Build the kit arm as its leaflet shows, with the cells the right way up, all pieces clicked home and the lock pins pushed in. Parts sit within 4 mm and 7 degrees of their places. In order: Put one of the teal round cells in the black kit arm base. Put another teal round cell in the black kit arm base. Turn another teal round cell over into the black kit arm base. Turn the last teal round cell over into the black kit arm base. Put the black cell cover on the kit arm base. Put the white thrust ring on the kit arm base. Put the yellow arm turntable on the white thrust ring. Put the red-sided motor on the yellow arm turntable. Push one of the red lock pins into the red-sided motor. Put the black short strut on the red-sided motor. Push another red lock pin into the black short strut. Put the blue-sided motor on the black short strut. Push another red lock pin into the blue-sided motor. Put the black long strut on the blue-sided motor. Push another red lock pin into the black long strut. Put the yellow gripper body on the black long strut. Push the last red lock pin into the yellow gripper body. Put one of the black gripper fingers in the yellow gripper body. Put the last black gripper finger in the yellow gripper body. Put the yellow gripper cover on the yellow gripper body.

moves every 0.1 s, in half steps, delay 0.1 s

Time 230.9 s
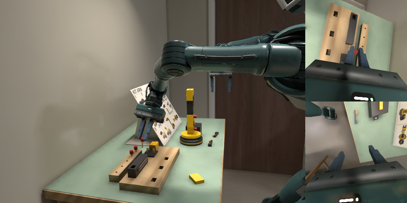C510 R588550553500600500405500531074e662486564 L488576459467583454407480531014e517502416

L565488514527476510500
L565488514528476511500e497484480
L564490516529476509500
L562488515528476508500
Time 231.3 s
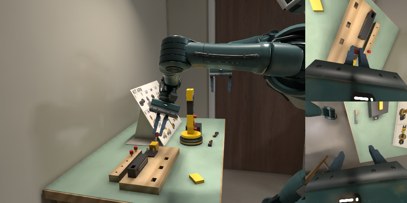C510 R588550554500600500405500531074e662486564 L503573463468588467405468508014e516500411

L563488518528474508500
L560488519528474511500
L560488523528476511500
L556488526528476508500
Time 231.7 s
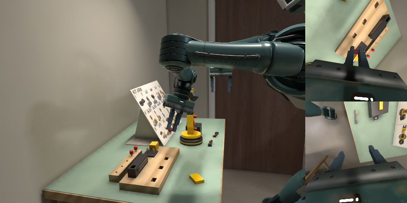C510 R588550554500600500405500531074e662486564 L516570467466592480409462483014e516498408

L555488529528476508500
L554486531527476510500e506492523
L554486536528476511500e508492532
L552486539529476509500e509496534
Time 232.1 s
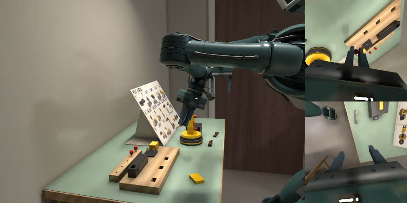C510 R588551553500600500405500531074e662486564 L528567473461592492417462460014e516498412

L551486541529476509500
L549484544528476511500
L548484546528476511500
L545484547529476509500
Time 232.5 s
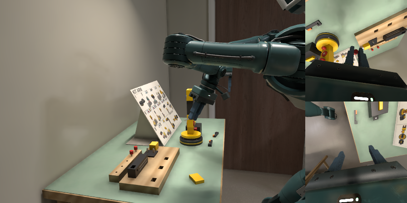C510 R588550554500600500405500531074e662486564 L539564483455589504429467438014e519497421

L546486545529476509500
L546484545528476511500
L545484547528476511500e535496562
L545484547528476511500e539494562
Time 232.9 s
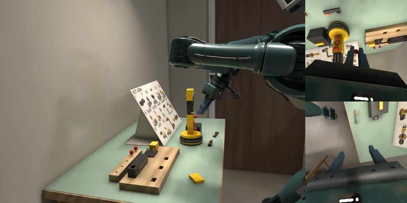C510 R588550553500600500405500531074e662486564 L549561493446583514445478420014e524499433

L544484544528476511500e546480561
L544482544529478509500e554478561
L538482543527478510500e553474553
L528486540525480509500e551474545
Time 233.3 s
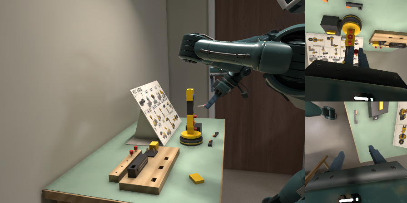C510 R588550554500600500405500531074e662486564 L559557503437575520461492408014e534495447

L502492530516488504500e529484522
L481496519508494502500e501490498
L481498510e496498495
hold
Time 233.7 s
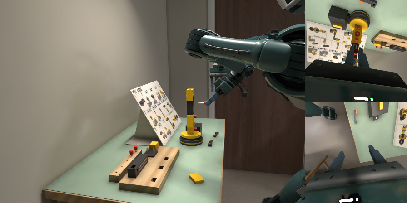C510 R588550553500600500405500531074e662486564 L558555508433570522470501405014e540491452

L500500500
hold
L498500499
L496498500
L490498501498500499500
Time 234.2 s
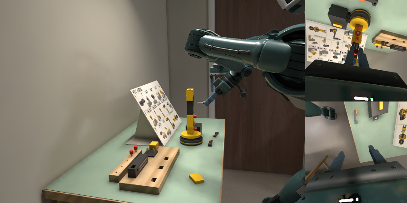C510 R588550554500600500405500531074e662486564 L558555509433570522470501405014e540491452

L487498502
L485500503
L485500503
L486500504
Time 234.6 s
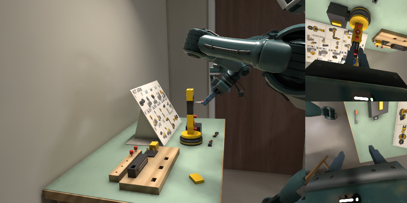C510 R588550554500600500405500531074e662486564 L555555509433571522470500405014e538491451

L492500502
L495500502
hold
hold
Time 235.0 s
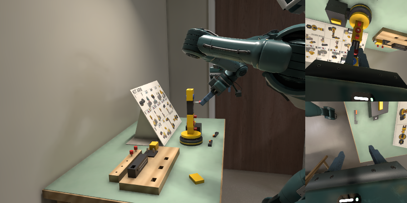C510 R588550554500600500405500531074e662486564 L553555510433571522470500405014e537491450

hold
L496500503
L491500504
L484500505
L478500507
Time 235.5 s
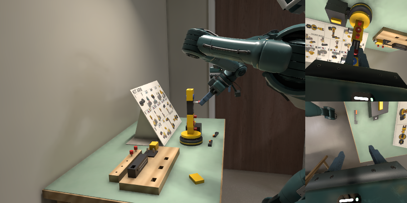C510 R588550554500600500405500531074e662486564 L552555510433571521470500405014e537491449

L478500507
L483500507
L488500505
L492500502
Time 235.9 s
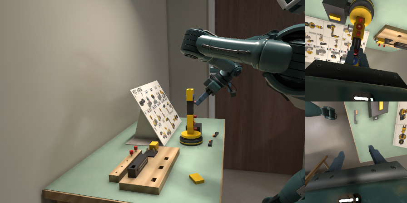C510 R588550554500600500405500531074e662486564 L548555511433571522470500405014e536492448

hold
hold
L498500499500500500516
hold
